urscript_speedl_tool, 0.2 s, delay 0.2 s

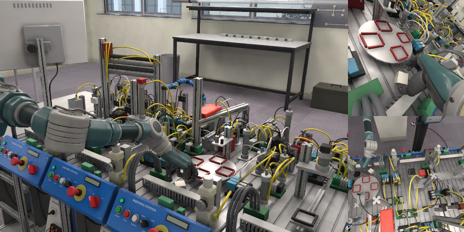R 27 604 1026, 0 100 8, 100 0 -3, 52, tips 15 13 124, 24 80 125, 7 81 125, -10 40 66, -21 39 59. Camera 1469, 0 34 94, 100 -1 0

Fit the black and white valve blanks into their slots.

speedl(in_tool([-0.006, 0.004, 0.023, 0.00, 0.00, 0.00]), a=5)
rq_move(116)
set_thumb([0.000, 0.000, 0.000])
set_index([0.000, 0.000, 0.000])
set_middle([0.000, 0.000, 0.000])
set_ring([0.000, 0.000, 0.000])
set_little([0.000, 0.000, 0.000])
